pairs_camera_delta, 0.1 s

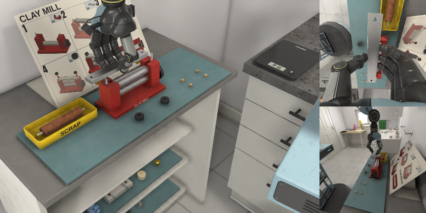R -117 -122 1018, -1 78 63, -71 -45 54, 24, tips 0 -24 175, 30 23 178, 0 23 178, -30 23 178. Camera 736, 1 -77 -63

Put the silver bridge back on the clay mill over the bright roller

position x=+15 y=-25 z=+30 rotation rx=+0.3 ry=+0.3 rz=+0.0 grip=-15 thumb thumb_x=+0 thumb_y=+21 thumb_z=-9 index index_x=+0 index_y=-12 index_z=-4 middle middle_x=+0 middle_y=-13 middle_z=-4 ring ring_x=+0 ring_y=-12 ring_z=-4
